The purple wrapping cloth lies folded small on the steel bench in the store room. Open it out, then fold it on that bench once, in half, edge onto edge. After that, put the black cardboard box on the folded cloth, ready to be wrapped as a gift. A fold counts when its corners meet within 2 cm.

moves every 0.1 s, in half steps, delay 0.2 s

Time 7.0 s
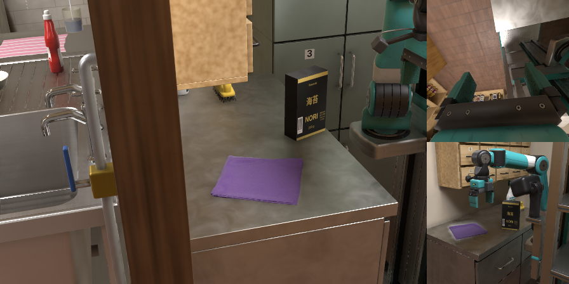C527 R600609504500600500478500598094e612567580

hold
R491500511
R478502530500498500500
R461504552500494497500e490492540
R448506568500492497500e491492548
R438508582502492496500e499492554
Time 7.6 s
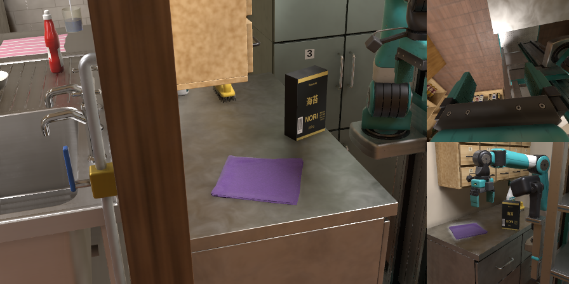C527 R596609509500600500476500597094e612566585

R440508583502492496500e507494552
R438508582500492497500e511496543
R439506579500492497500e513498536
R437506583502492496500
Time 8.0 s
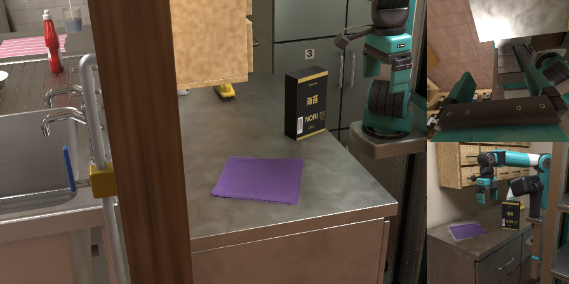C527 R583611526503600500470501595094e613565596

R440506580503492497500
R441506585502492499500
R448506584502492499500
R453506590503490497500
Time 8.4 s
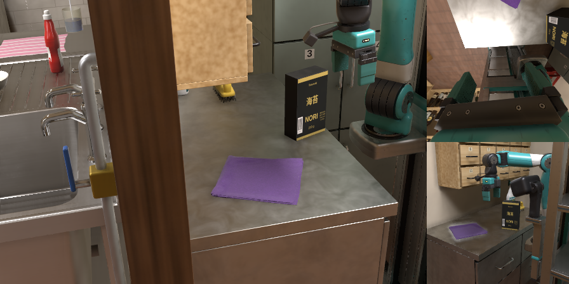C527 R570613544506600501465502594094e616565601

R457506592503490497500
R464506594503488497500
R469508595503488497500
R474508599504488499500
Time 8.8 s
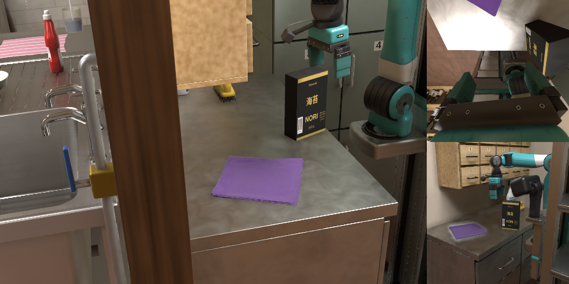C527 R561615563508600502458502591094e622565604

R480508599504488499500
R483512597506488498500
R482520589505488496500
R489530567504490499500
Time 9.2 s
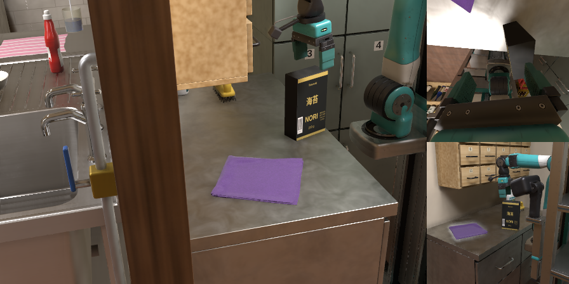C527 R556617584510599504450501587094e626565605

R497540534
R501534510
hold
R500502500
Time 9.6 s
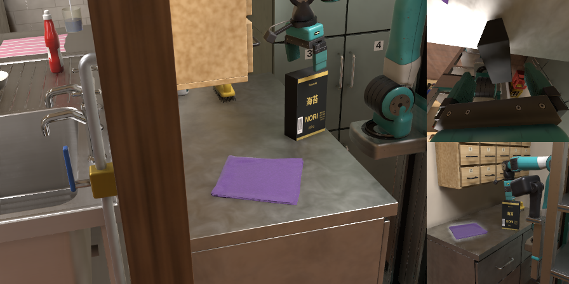C527 R555624594510599506446500584094e626565603

hold
hold
R500512500
R500532503499498498500
R501546504
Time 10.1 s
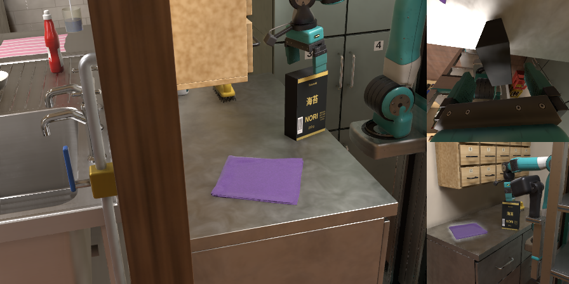C527 R555625594510599507446500584094e626565603

R504550505
R504548502
R503544503
R503530503
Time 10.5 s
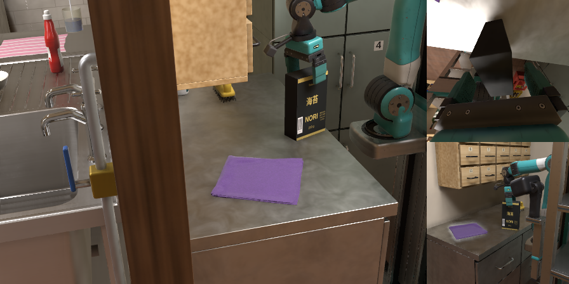C527 R556634594511599506445501584094e625565603

hold
hold
R500500500500500500460
R500500500500500500460
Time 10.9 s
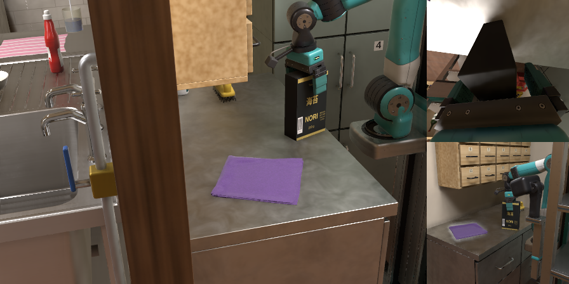C527 R556639595511599506445501584094e624565602

R500500500500500500460
R500500500500500500460
R500500500500500500460
R500500500500500500490
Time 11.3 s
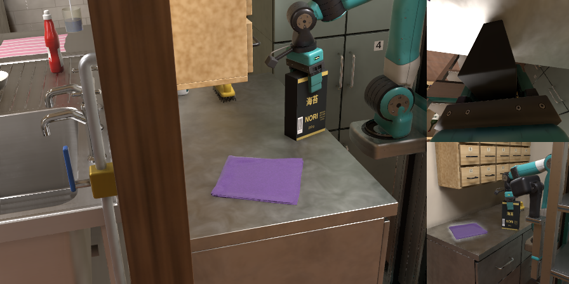C527 R556639595511599506445501584051e624565602

R500500500500500500490
R500500500500500500490
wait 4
R500482506
R496466517501504502500
R489470546501510502500
R483486575500516500500
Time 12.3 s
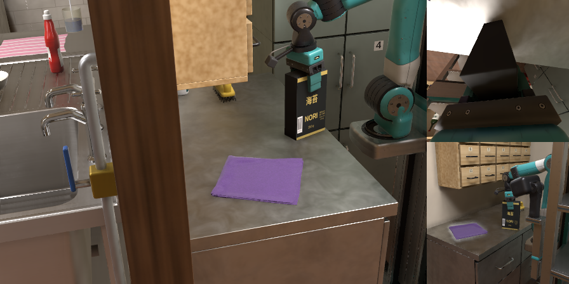C527 R556637596511599506446501584052e625565602

R479494589500520500500
R480494591502522499500
R479494592502520499500
R479496592501520502500
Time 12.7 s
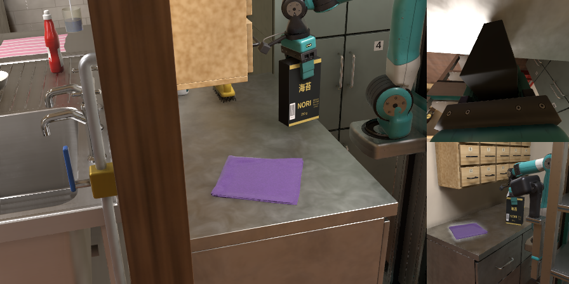C527 R552634614511599505458501591052e621565600

R479496595501520502500
R479494595501520502500
R477494593500520500500
R480496594502522499500
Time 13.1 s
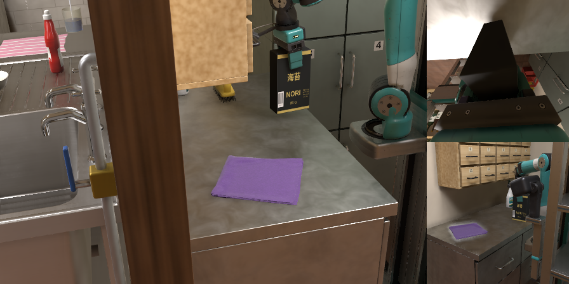C527 R548633633512599503472501596052e611565602

R479496592502522499500
R477496593501520502500
R479496592501520502500
R479496592501520502500
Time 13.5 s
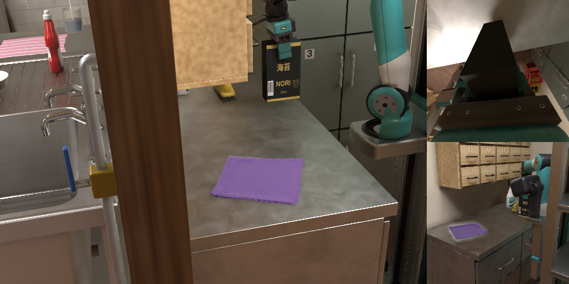C527 R544632651513599501485501599052e600567610

R479496592500520500500
R481500582500518500500
R487514556502512499500
R494526524503506500500
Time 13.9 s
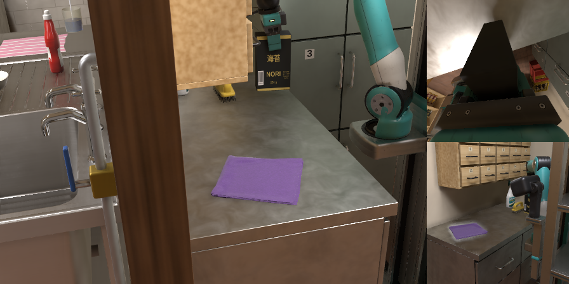C527 R539632670512599499500501600052e589571621

R497522505
hold
hold
hold
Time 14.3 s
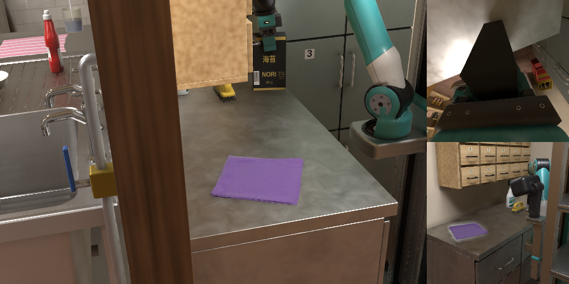C527 R538636675512599500504500600052e587573623

R502500499
R502506499
R500508500
R500510500
R500510500
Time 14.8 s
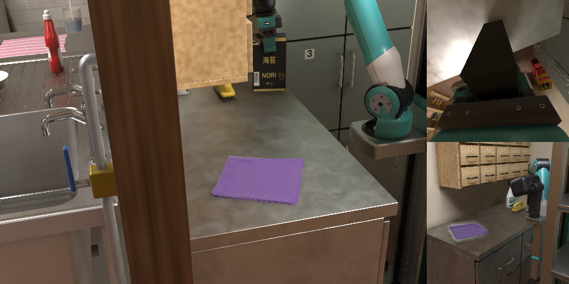C527 R538637675512599500504500600052e587573623

R500510500
R500510500
R500510500
R500498500
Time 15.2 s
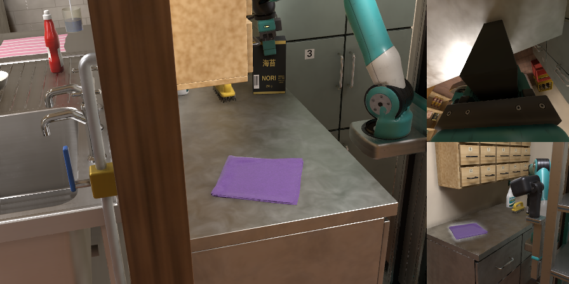C527 R538639675512599500504500600052e587573624

hold
hold
hold
hold
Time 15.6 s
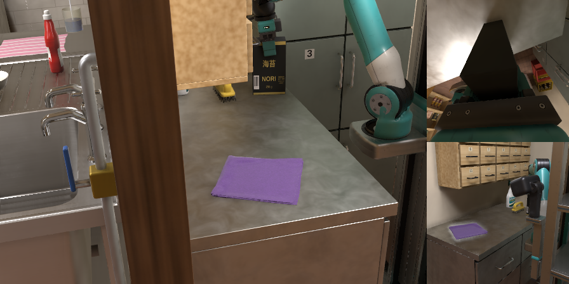C527 R538639675512599500504500600052e587573624

hold
R500500500500500500524
hold
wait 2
R500498500500500500518
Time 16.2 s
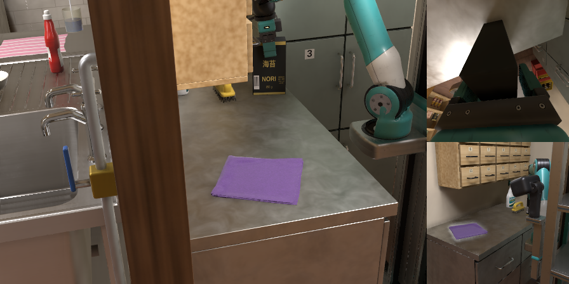C527 R538639675512599500504500600076e587573624

hold
hold
R500498500
R500492500
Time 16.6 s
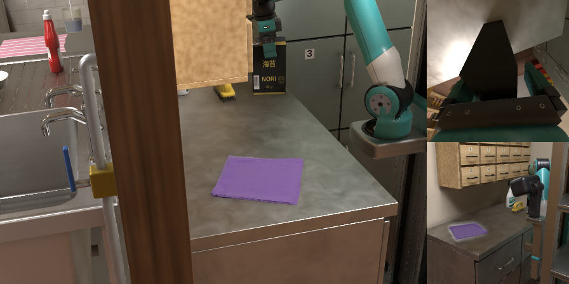C527 R538639675512599500504500600094e587573624

R497470500501500507500
R495448497502500514500
R494430487503498519500
R489430472503494519495
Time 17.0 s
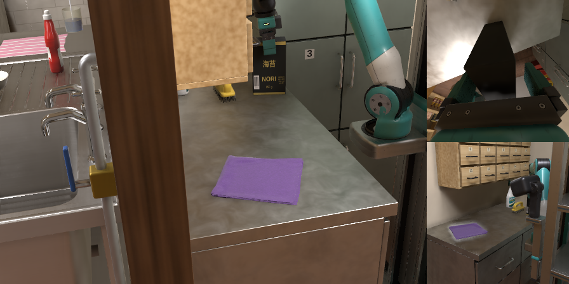C527 R538633675507600500504499600094e590571622

R492456441502486511500
R494486410500478503493
R493504390497474500500
R494508389497472500496
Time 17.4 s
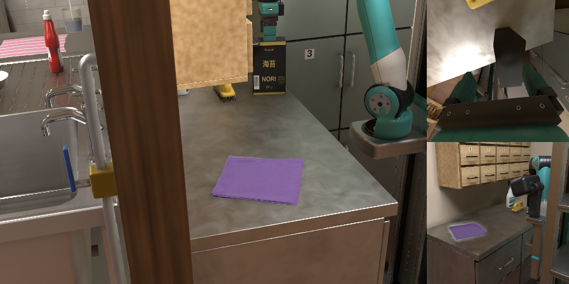C527 R536624660499600502492498600085e598568614

R497510389499472498500
R498510391497474497494
R498512391497474497500
R501514391499472498495
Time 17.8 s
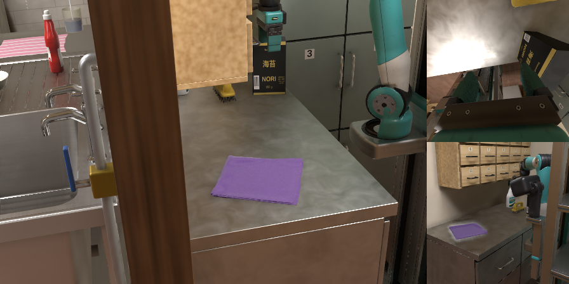C527 R535626637500600500472500596075e605566606

R506518390499472498500
R508520390497472500494
R508520393498472501500
R508522390498470501494
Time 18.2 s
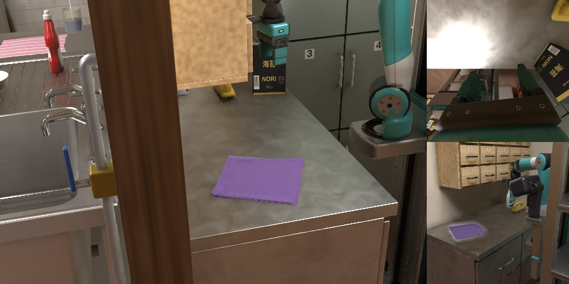C527 R536629616500600500456500590064e611565602

R510522389500470500500
R511522390499472498495
R510522392499472498500
R508524390497470500494
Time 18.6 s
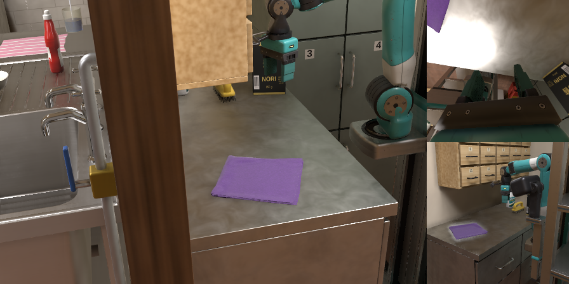C527 R538634590500600500436500577053e613565601

R508524393498472501500
R508524393500472500494
R507526388499470498500
R504526388497468500494
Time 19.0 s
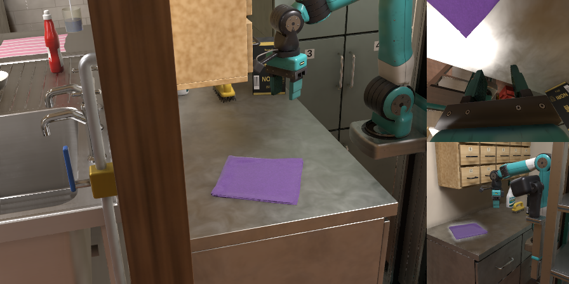C527 R540639571500600501423499564041e609565598

R503528390498466501500
R501528391500466500494
R501530391499466498500
R500528395499468498497
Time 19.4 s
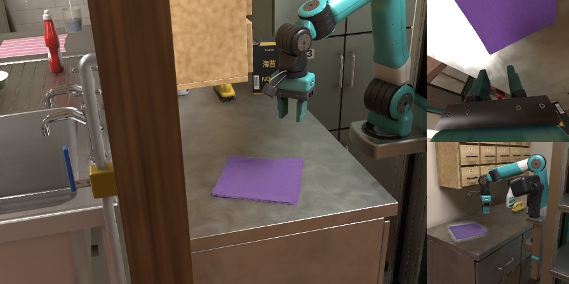C527 R541645544500600500409500540029e600567590

R500524413498474501500
R499518435498480501500
R500510463
hold
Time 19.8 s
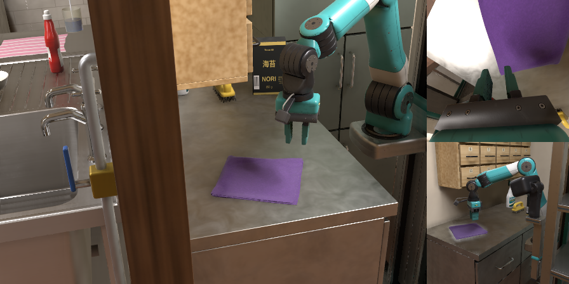C527 R541649529500600500403500525026e593570579

hold
hold
R500504500
R500516500e500516500
R500532500e500534500
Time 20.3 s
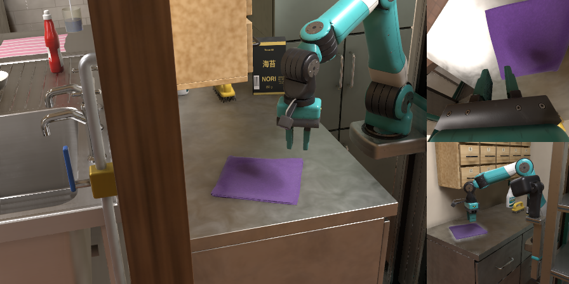C527 R541650527500600500403500524026e593571578

R500546500e500544500
R500552500e497544497
R500550500e499542498
R500544500e500542500
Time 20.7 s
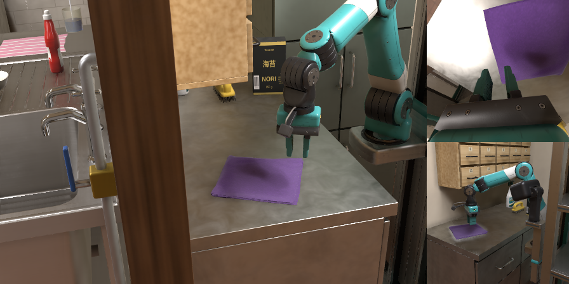C527 R541659527500600500403500524026e592579578

R500540500500498500500e501542502
R500532500e503542503
R500516500e503530503
hold
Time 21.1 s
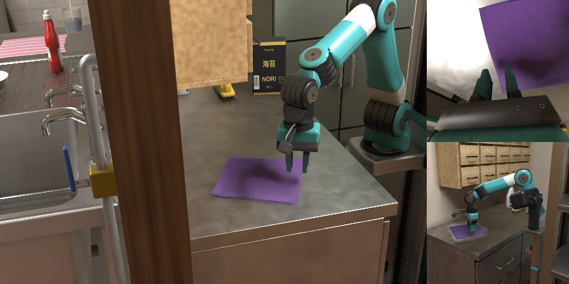C527 R541668527500600500403500523026e592588578

hold
R500502500
hold
hold
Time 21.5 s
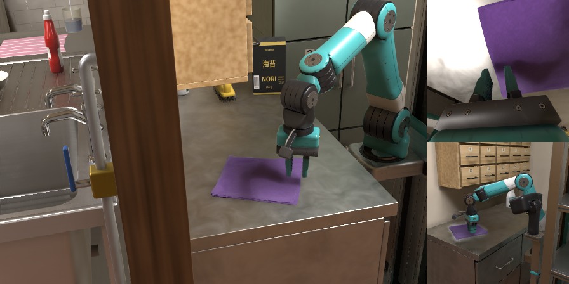C527 R541668527500600500403500523026e593589578

R496508501500498500500
R490518501500496500500
R490522501500496500500
R493520501
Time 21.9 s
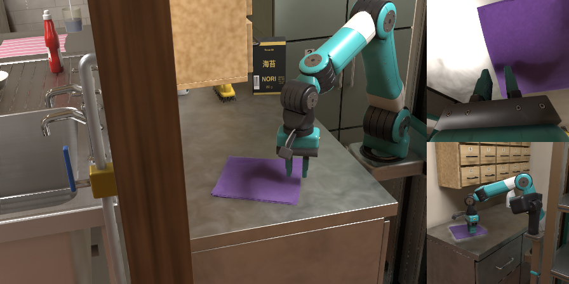C527 R540670527500600500402500522026e592590578

R496516501500498500500
hold
hold
hold
